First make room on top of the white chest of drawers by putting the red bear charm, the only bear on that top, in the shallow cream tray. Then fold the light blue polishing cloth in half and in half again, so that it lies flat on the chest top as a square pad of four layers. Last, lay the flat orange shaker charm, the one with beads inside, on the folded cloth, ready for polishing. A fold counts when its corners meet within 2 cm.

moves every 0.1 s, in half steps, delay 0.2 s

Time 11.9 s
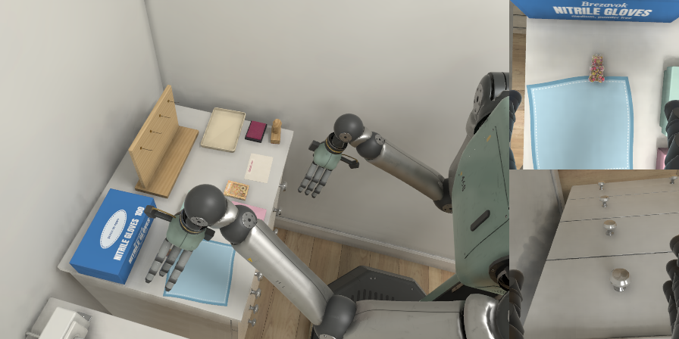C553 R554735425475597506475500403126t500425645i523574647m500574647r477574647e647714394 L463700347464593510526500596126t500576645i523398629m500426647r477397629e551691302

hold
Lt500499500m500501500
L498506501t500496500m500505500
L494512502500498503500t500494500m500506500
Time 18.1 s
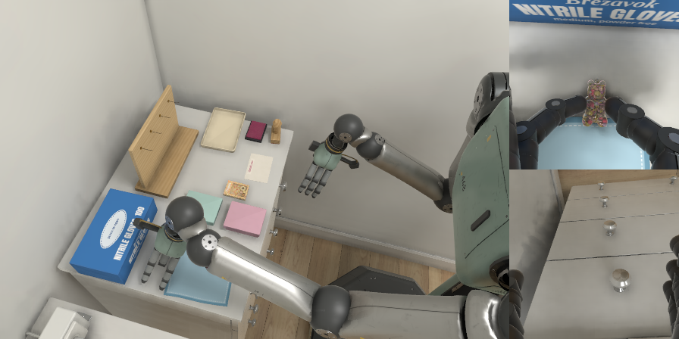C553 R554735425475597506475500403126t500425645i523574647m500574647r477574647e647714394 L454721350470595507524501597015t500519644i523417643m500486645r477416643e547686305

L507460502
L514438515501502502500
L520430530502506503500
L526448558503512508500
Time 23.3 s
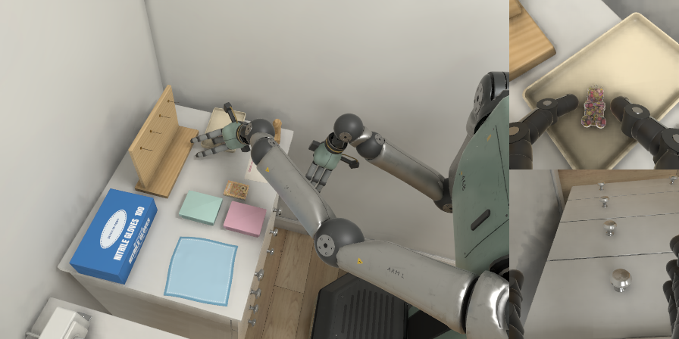C553 R554734426475597506475500403126t500425645i523574647m500574647r477574647e647714394 L483718447454569556581506559028t500524645i523399631m500478646r477397629e550668335

R502444499e494458502 L503444498e500452503
R502448499e494460502 L503448498e500454503
R500452497e496460501 L500450497e500454503
R500456497e498460501 L500456497e501456504
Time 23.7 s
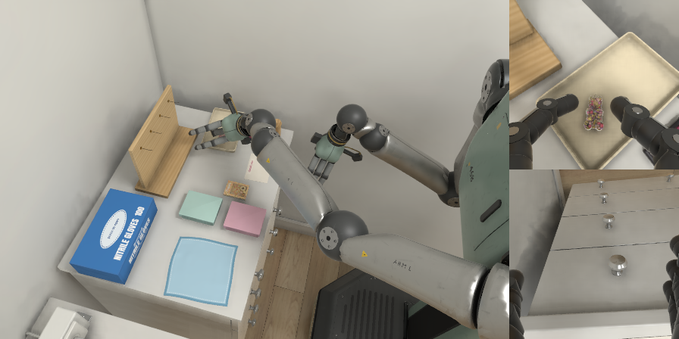C553 R554725426475597506475500403126t500425645i523574647m500574647r477574647e646705394 L483708447454569556581506559028t500524645i523397629m500478646r477397629e550660334

R500458497e498458501 L503458498e501454504
R502458499e500458500 L503458498e501454504
R502456499e497460500 L502454496e500454503
R502454499e497458500 L502454496e500454503
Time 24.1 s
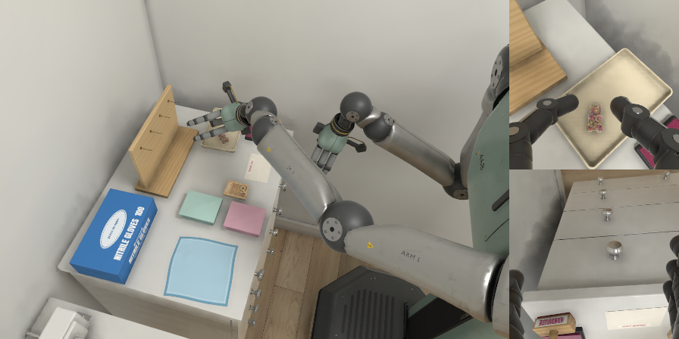C553 R554716426475597506475500403126t500425645i523574647m500574647r477574647e646696394 L483699447454569556581506559028t500524645i523397629m500478646r477397629e550650334

R500458497e498458501 L500458497e501454504
R500464497e502458499 L500464497e502454506
R502476499e503466498 L503474498e502462506
Re502484499 Le502482506
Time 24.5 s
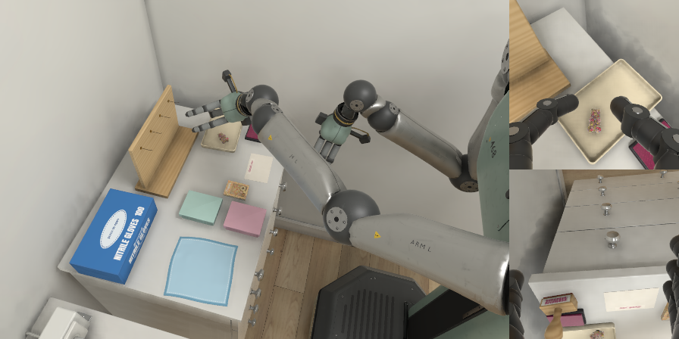C553 R554705426475597506475500403126t500425645i523574647m500574647r477574647e646686394 L483689447454569556581506559028t500524645i523397629m500478646r477397629e550641334

L502496496
hold
R500496497
hold
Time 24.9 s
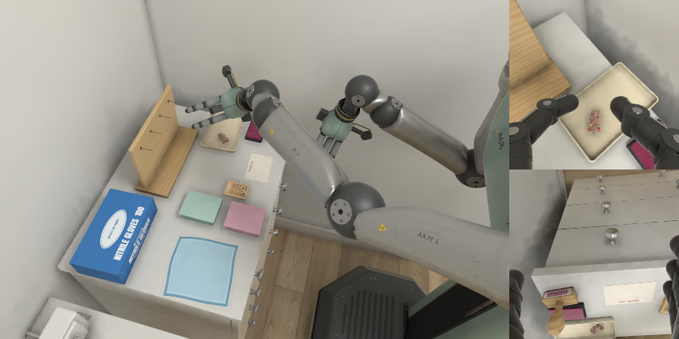C553 R554703426475597506475500403126t500425645i523574647m500574647r477574647e647682394 L483686447454569556581506559028t500524645i523397629m500478646r477397629e550636334

Lt500501500m500499500
Lt500509503i500505504m500491503r500505504
Lt500526505i500514510m500478504r500514510
Lt500540503i500523515m500460503r500522515
Lt500544498i500524514m500460499r500524514
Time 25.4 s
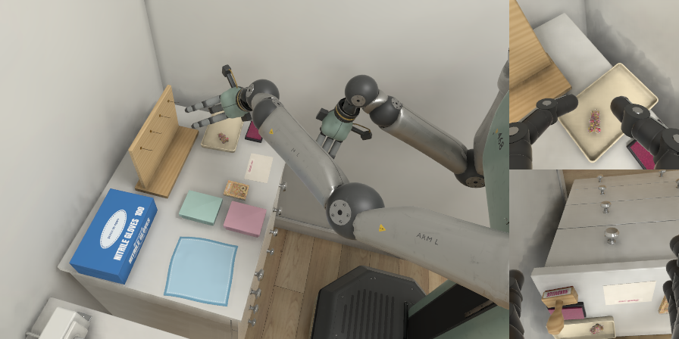C553 R554703426475597506475500403126t500425645i523574647m500574647r477574647e647682394 L483686447454569556581506559029t500524645i523397629m500478646r477397629e550637334

Lt500531495
Lt500518495m500483495
Lt500509496m500491497
Lt500505498
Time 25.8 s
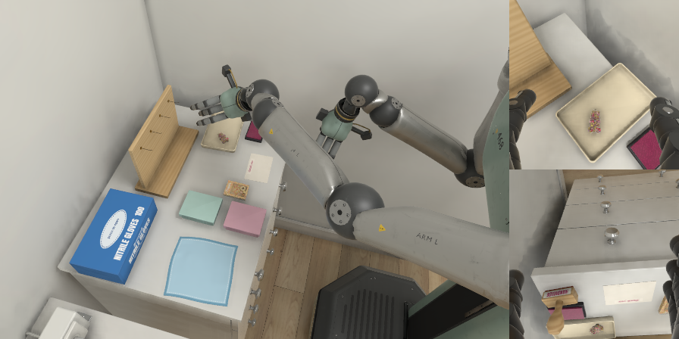C553 R554703426475597506475500403126t500425645i523574647m500574647r477574647e647682394 L483686447454569556581506559115t500567648i523422645m500435649r477422645e550636334

L502498493499500498500t500501499i500503500m500500499r500502500
L500502477498498494500t500497501i500503501m500503501r500502501
L497506460497494492500t500498500i500501500m500502500r500502500
L498512437494492489500t500497500i500503500m500503500r500504500
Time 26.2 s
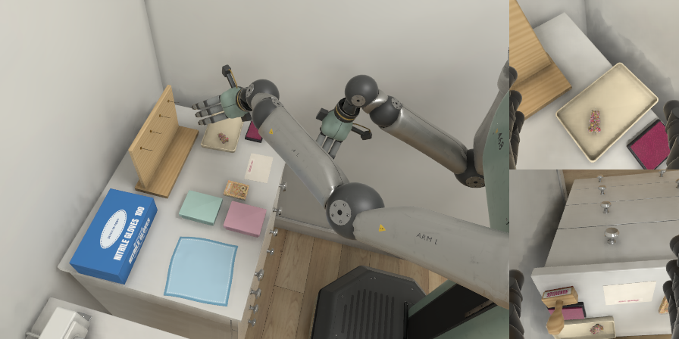C553 R554703426475597506475500403126t500425645i523574647m500574647r477574647e647682394 L483686446454570556581506559126t500575645i523426647m500427647r477426647e550636334

L500518420492488486500t500498500i500501500m500501500r500501500
L499520408490486483500t500494502i500503501m500503501r500502501
L498520404488486481500t500499500i500502500m500502500r500501500
L496520401488486481500t500496500i500505500m500506500r500506500e500526463
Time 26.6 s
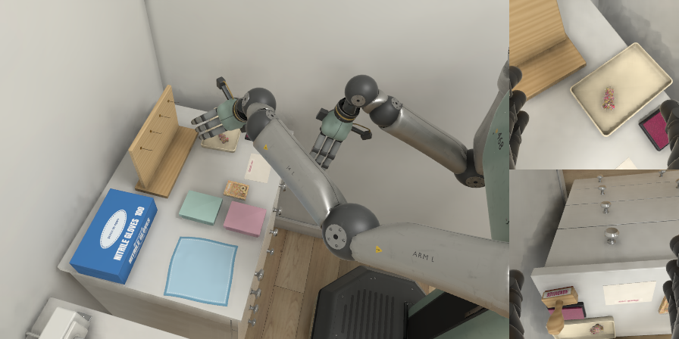C553 R554703426475597506475500403126t500425645i523574647m500574647r477574647e647682394 L483689434457575550577502564123t500571645i523430647m500430647r477430647e549644326

L496522401488484481500t500494499i500508499m500508499r500508499e502522469
L494522402487484480500t500491499i500509499m500510499r500510499e506520478
L494522405487486480500t500492499i500510499m500510499r500510499
L492518406487486480500t500493499i500510500m500505500r500510500
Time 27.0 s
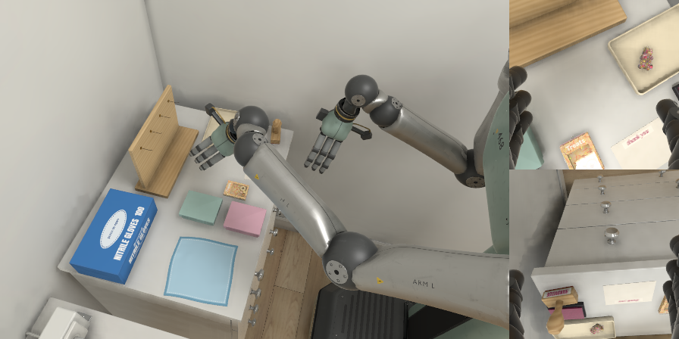C553 R554703426475597506475500403126t500425645i523574647m500574647r477574647e647682394 L482694412463585538569497572113t500567646i523435647m500436647r477435647e550651317

L491518404487484480500t500494499i500505500m500505500r500504500
L494518402487484480500t500494500i500506500m500506500r500505500
L496518401488486481500t500493500i500507500m500507500r500506500e502504496
L496520401488486481500t500492500i500505500r500509500e499502496
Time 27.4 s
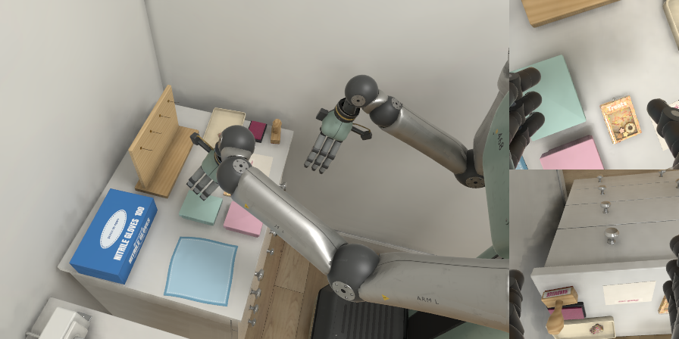C553 R554703426475597506475500403126t500425645i523574647m500574647r477574647e647682394 L480699391473592527560494580095t500558645i523446647m500445646r477446647e552655314

L495520404486486481500t500491500i500506500m500506500r500511500
L497522410487486482500t500492500i500505500m500506500r500505500
L499518426491488484500t500492500i500507500m500507500r500505500
L500516443492488489500t500493500r500505500
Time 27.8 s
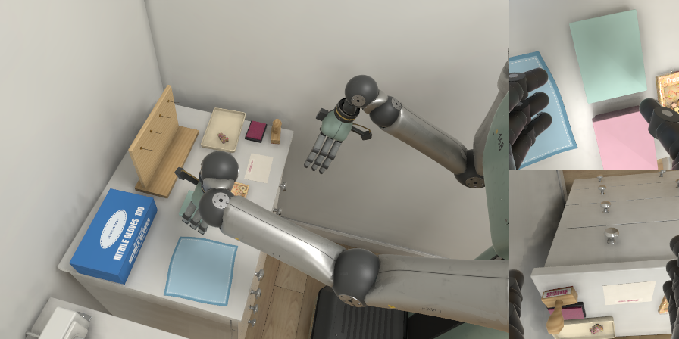C553 R554703426475597506475500403126t500425645i523574647m500574647r477574647e647682394 L478703372482597517551494586083t500552645i523451646m500451646r477452647e554657313

L498512457494486492500t500493500i500506500m500506500r500507500
L498508467495486494500t500493500i500508500m500508500r500509500
L500506470495486494500t500491500i500510500m500511500r500506500
L498506471495484496500t500489500i500512500m500512500r500507500
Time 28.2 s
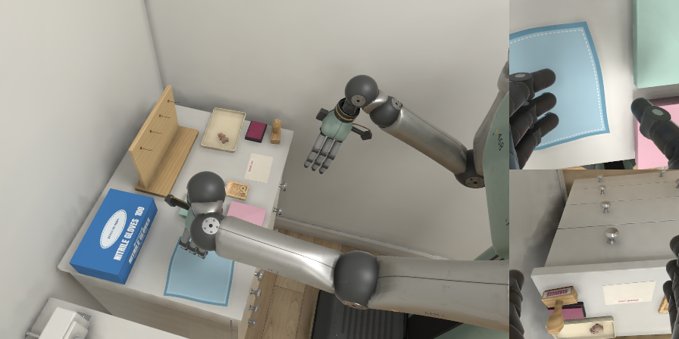C553 R554703426475597506475500403126t500425645i523574647m500574647r477574647e647682394 L477708356491599509540495591066t500543645i523459646m500458646r477460647e554658312

L497508470495484496500t500488500i500512500m500511500r500506500
L497508470496484495500t500488500i500511500m500510500r500508500
L497508470496486495500t500489500i500505500m500505500r500510500
R502498499 L497508470495486494500t500494500i500505500m500505500r500511500
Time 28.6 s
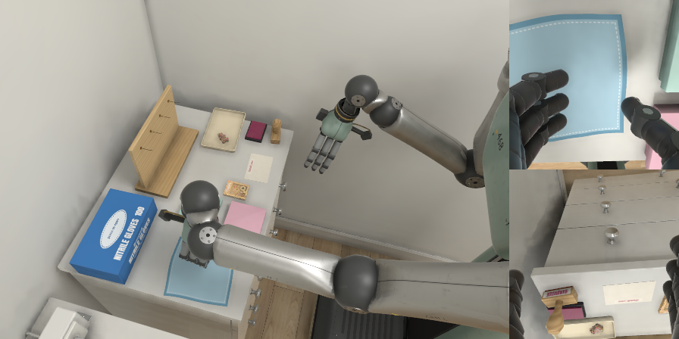C553 R554703426475597506475500403126t500425645i523574647m500574647r477574647e647682394 L477710350494600505531497595047t500534645i523469647m500469646r477467647e554658310

L498506471495484494500t500494500i500506500m500506500r500512500
L500506473496484495500t500494500i500509500m500509500r500511500
L499508476498488497500t500494500i500505500m500505500r500506500
L499504486499492498500t500494500i500505500m500505500r500504500
